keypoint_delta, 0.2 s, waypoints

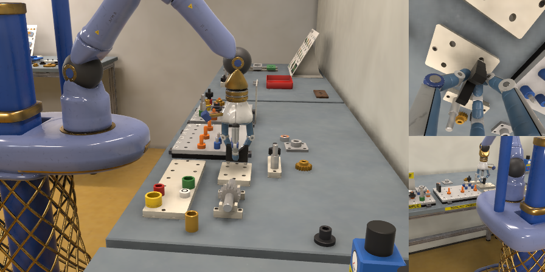R 85 406 1137, 0 100 0, 13 0 99, 9, tips 0 -20 146, 3 6 146, -8 7 143. Base. Camera 446, 0 30 95, 100 1 0

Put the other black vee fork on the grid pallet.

R500495500501501509499500491t500520490i484481485m515489489 B500500500
